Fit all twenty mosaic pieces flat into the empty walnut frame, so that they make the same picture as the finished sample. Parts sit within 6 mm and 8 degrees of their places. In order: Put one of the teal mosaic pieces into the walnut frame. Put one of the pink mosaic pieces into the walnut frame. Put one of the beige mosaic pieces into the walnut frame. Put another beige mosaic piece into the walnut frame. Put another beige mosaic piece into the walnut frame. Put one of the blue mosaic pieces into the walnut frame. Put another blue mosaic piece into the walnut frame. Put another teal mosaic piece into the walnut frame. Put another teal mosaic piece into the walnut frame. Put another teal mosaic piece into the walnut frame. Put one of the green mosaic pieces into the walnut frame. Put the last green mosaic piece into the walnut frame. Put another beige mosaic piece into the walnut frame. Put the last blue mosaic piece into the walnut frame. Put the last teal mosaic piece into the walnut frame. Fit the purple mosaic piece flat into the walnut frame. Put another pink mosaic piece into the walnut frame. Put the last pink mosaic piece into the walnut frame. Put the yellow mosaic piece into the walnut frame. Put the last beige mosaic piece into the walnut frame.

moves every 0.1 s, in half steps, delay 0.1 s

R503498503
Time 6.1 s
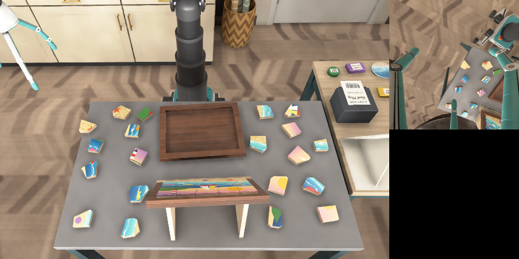C556 R373659417500600500600500495175t500404700i583548700m417548700e350571502

B502503505
B506510519
B512520537
B517529552
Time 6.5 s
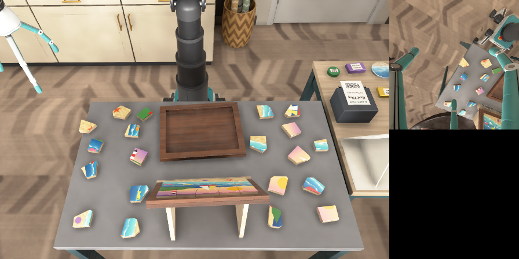C556 R381659409501600499600499501175t500404700i583548700m417548700e355571491

B520535561
R514492500 B521537565
B520534561
B517527552
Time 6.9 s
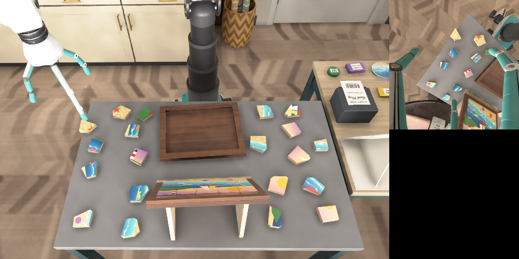C556 R425658379499600500598501521175t500404700i583548700m417548700e377570458

B512518537
B506508519
hold
hold
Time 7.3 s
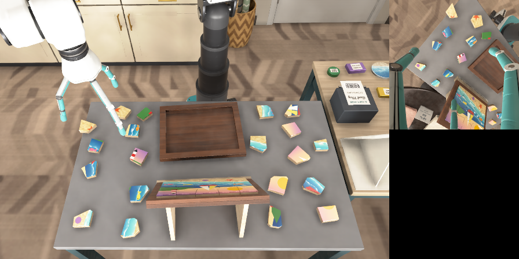C556 R434659374500600500597500526175t500404700i583548700m417548700e385572448

hold
hold
hold
hold
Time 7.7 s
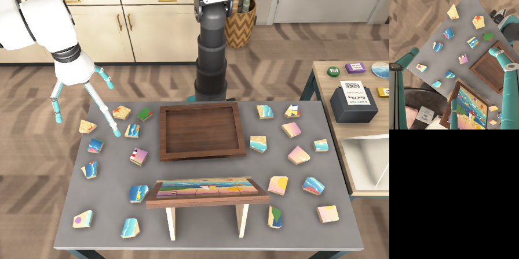C556 R433659373500600500597500526175t500404700i583548700m417548700e385572448

hold
hold
hold
hold
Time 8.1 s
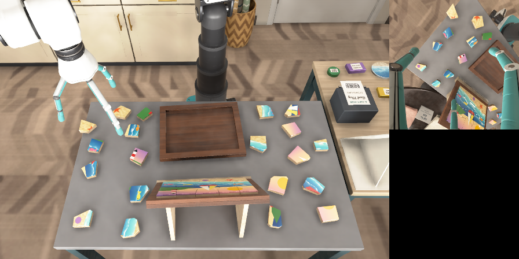C556 R434659374500600500597500526175t500404700i583548700m417548700e386571448

B501502503
B504508514
B508518531
B512528548
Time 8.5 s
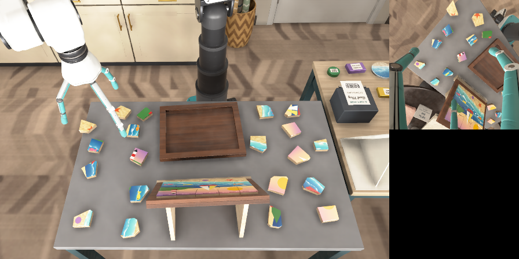C556 R441659369501600500595499530175t500404700i583548700m417548700e392571441

B515535559
B516538565
B516537563
B514531555
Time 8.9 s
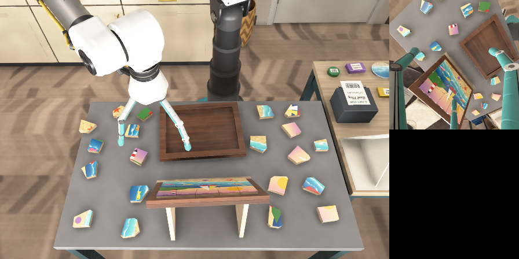C556 R486659357500600500589500546175t500404700i583548700m417548700e423570418

B511522542
B506512525
hold
hold
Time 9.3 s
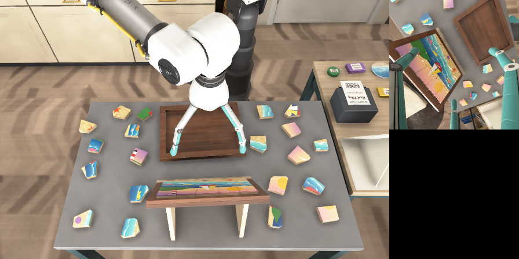C556 R505659353500600500584500554175t500404700i583548700m417548700e436572409

hold
hold
hold
hold
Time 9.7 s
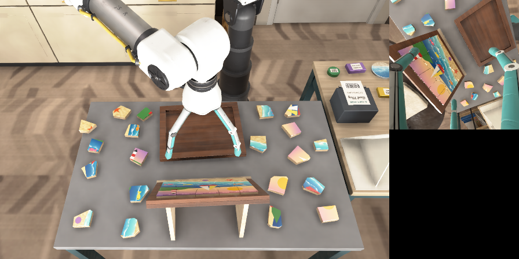C556 R503659352501600500585499553175t500404700i583548700m417548700e436572409

hold
hold
hold
hold
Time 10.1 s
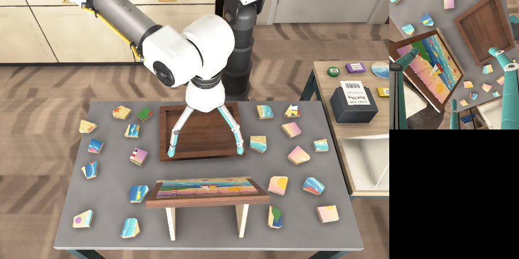C556 R504659353500600500584500554175t500404700i583548700m417548700e437571409

R500510517500496500500
R499522533500490500500
R497540555500484500500
R496550568500480500500
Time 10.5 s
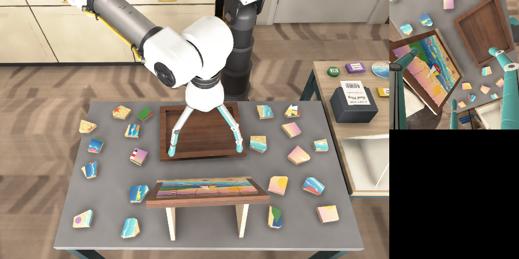C556 R504662358500600500582500557175t500404700i583548700m417548700e434575411

R499556576500478500500e458586527
R502556576500478500500e470548526
R502556576500478500500e481500526
R501560581500476500500e491464524
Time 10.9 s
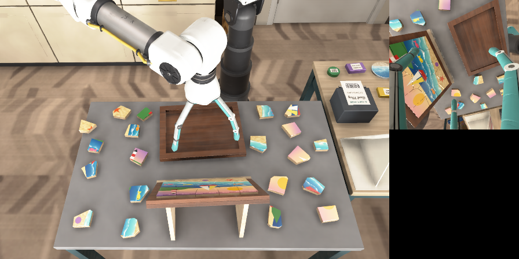C556 R503673370501600500573500568175t500404700i583548700m417548700e428584415

R500564585500476500500
R498566586500474500500
R499562582500476500500
R499558576500478500500
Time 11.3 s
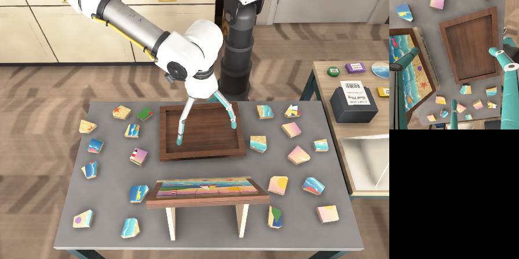C556 R502686386500600499561500579175t500404700i583548700m417548700e427578418

R500548564500482500500
R500536550501486501500
R502522532503490500500
hold
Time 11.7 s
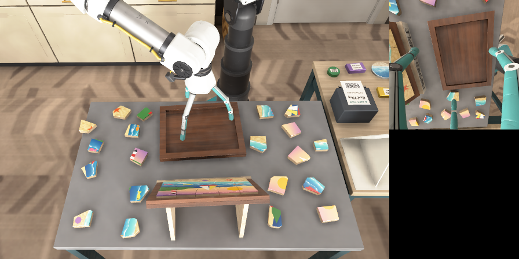C556 R502692394500600500554500584175t500404700i583548700m417548700e427579418

R503502508500498500500
hold
hold
R503500503
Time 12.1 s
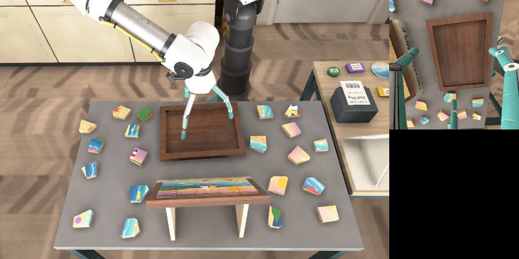C556 R502693395500600500554500584175t500404700i583548700m417548700e427579418

R513508507500494500500t500501500i499499500m501500500
R526516516500486500500t500508502i490494503m510494503
R542528526500474500500t500502500i498499500m502499500
R555538535500466500500t500505499i496498499m504498499
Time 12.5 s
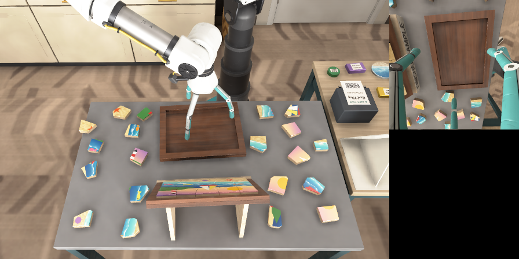C556 R507696397500600500545500589169t500408700i578545701m422545701e427587416

R568544539500460500500t500508499i495497498m505497498
R576544542500458500500t500511499i491495499m508495499
R583542543499458499500t500512500i490494500m510494500
R589538543497458500500t500512500i490494500m510494500
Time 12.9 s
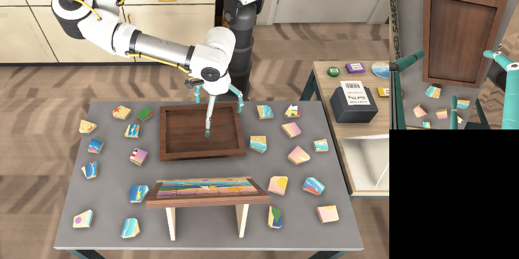C556 R518703403501600501524499597146t500421699i569540699m431540699e430619414

R595536546499458501500t500513500i489494500m510494500
R597534545499458501500t500512500i490494500m510494500
R599532547499460501500t500512500i490494500m510494500
R600528545499460501500t500512500i489494500m511494500
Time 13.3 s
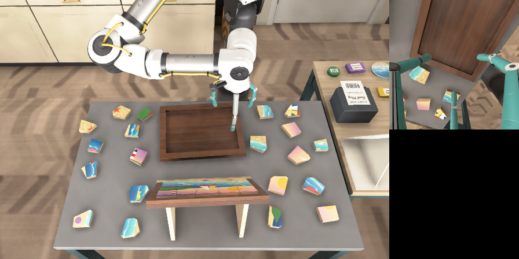C556 R536711412500600500496500600110t500439699i554531699m446531699e446646412

R603524545500462500500t500512500i489494500m510494500
R603520542500464500500t500511500i489494500m511494500e601562477
R599516538499468499500t500505500i496497500m509495500e594540471
R589512534499470499500t500505500i496497500m504498500e587514461
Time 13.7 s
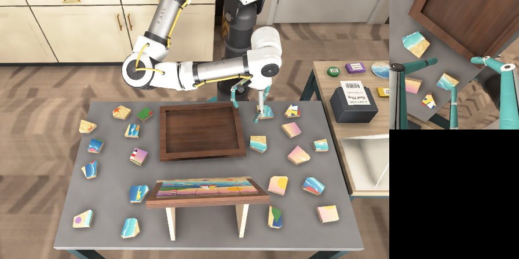C556 R552714418500600500476500597085t500451699i543525699m458524699e466659408

R570508528499478499500t500501500i498499500m501499500e565496460
R550504520500484500500t500510499i488493499m511494499e546484463
R527502512t500502500i498499500m502499500e521486478
R512500508501496499500t500506500i494497500m506496500e504490490
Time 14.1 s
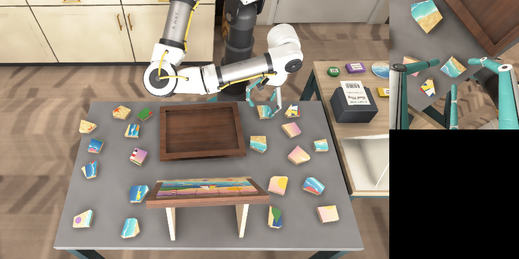C556 R562716422500600500466500594069t500458699i535520699m465520699e477658402

Rt500497501i503502501m497502501
Rt500498500m498501500
Ri503502500m497502500
hold
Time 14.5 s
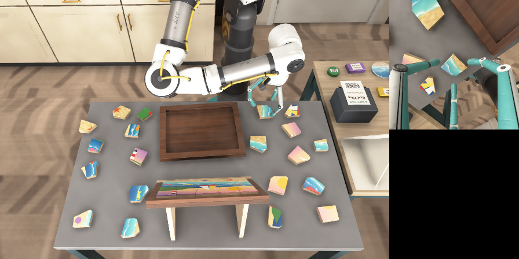C556 R562716422501600500465500594076t500456699i538522700m462522700e477658401

hold
hold
R502496504
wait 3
R503504503
R503510503
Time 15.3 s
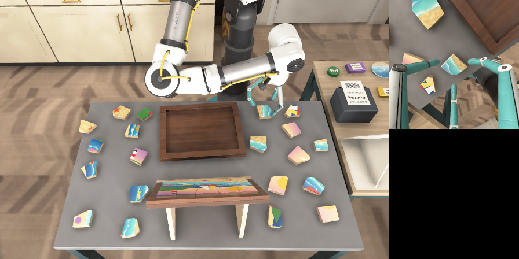C556 R562716423501600500465500594076t500456699i538522700m462522700e477658401

R503520503
R502526504
R502530504499500501500
R502530504
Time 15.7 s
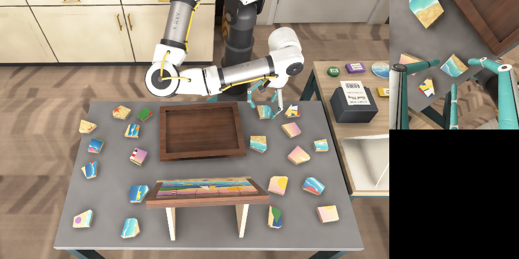C556 R563721423500600500465500594076t500456699i538522700m462522700e477659403

R501524501
R501516501
R501508501
hold
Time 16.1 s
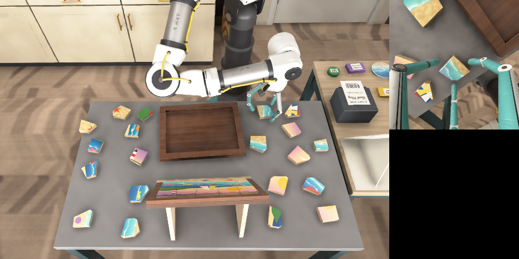C556 R563724423500600500465500594076t500456699i538522700m462522700e477660404

hold
R500498503
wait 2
R500502503
R500506503
R500506503
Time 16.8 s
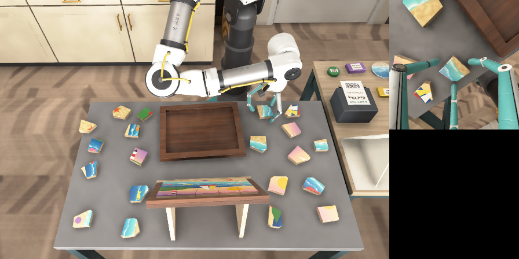C556 R563725423500600500465500594076t500456699i538522700m462522700e477660404

hold
hold
hold
R502502504
R502504504
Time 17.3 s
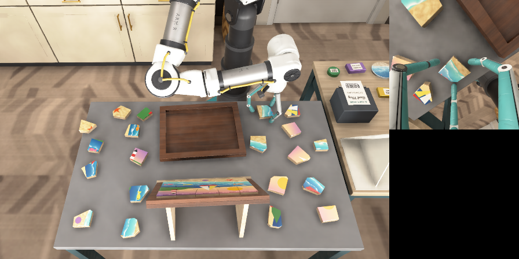C556 R563725423500600500465500594076t500456699i538522700m462522700e477661404

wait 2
R501496501
R500490500500500500500t500503500i497499500m502499500
R500488500t500508500i493496500m507496500
Rt500512500i490494500m510494500
